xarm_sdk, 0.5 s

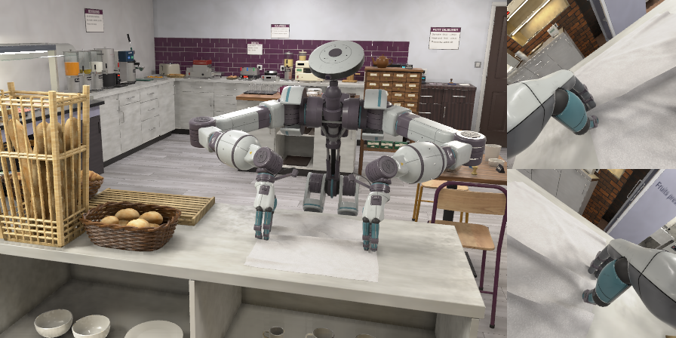R 836 -145 936, 0 1 -100, 100 0 0, 43, tips 21 27 154, 30 91 155, 6 89 155. L 838 204 934, 0 0 -100, -100 0 0, 19, tips 22 -40 152, 29 -78 154, 6 -80 154. Camera 2397 190 1599, -94 -23 -27, -24 97 1
right.set_servo_cartesian([836.3, -144.7, 935.9, 179.7, -0.4, 90.0])
right.set_gripper_position(305)
right.move_thumb(21.4, 26.8, 153.7)
right.move_index(29.8, 90.5, 155.1)
right.move_middle(5.8, 89.1, 154.9)
left.set_servo_cartesian([838.4, 203.9, 934.5, -179.8, 0.2, -90.2])
left.set_gripper_position(136)
left.move_thumb(21.8, -39.8, 151.7)
left.move_index(29.4, -78.3, 153.6)
left.move_middle(5.9, -80.3, 153.6)

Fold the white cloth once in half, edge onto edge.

right.set_servo_cartesian([836.3, -145.0, 931.6, 179.9, -0.4, 90.0])
right.set_gripper_position(77)
right.move_thumb(22.4, 47.6, 149.1)
right.move_index(29.7, 76.1, 152.4)
right.move_middle(5.8, 81.8, 153.0)
left.set_servo_cartesian([838.7, 204.0, 933.0, -180.0, 0.3, -90.2])
left.set_gripper_position(274)
left.move_thumb(20.7, -27.4, 152.9)
left.move_index(30.4, -86.5, 154.7)
left.move_middle(5.8, -86.0, 154.6)
